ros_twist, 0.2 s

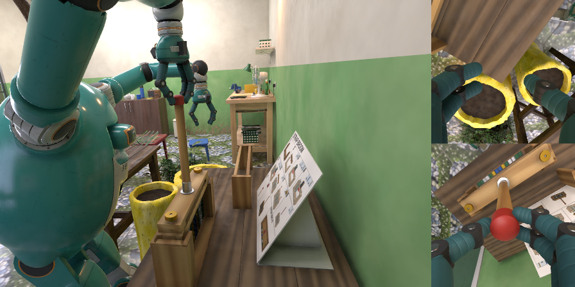R 329 -160 442, 0 0 -100, 79 62 0, 19, tips 0 -19 144, 12 18 145, -12 18 145. L 464 304 284, 0 -1 -100, -99 -16 0, 45, tips 0 32 145, 12 -31 147, -12 -31 147. Base. Camera 290 -819 504, 19 94 -28, 98 -21 -6

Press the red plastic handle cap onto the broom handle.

right_twist: {linear: {x: -0.001, y: 0.002, z: -0.030}, angular: {x: 0.00, y: 0.00, z: 0.00}}
right_gripper: {position: 0.004}
right_thumb: {thumb_x: 0.000, thumb_y: 0.006, thumb_z: -0.009}
right_index: {index_x: 0.000, index_y: 0.000, index_z: 0.000}
right_middle: {middle_x: 0.000, middle_y: 0.007, middle_z: 0.006}
left_twist: {linear: {x: 0.000, y: 0.000, z: 0.000}, angular: {x: 0.00, y: 0.00, z: 0.00}}
left_gripper: {position: 0.045}
left_thumb: {thumb_x: 0.000, thumb_y: 0.000, thumb_z: 0.000}
left_index: {index_x: 0.000, index_y: 0.000, index_z: 0.000}
left_middle: {middle_x: 0.000, middle_y: 0.000, middle_z: 0.000}
cmd_vel: {linear: {x: 0.000, y: 0.000}, angular: {z: 0.00}}
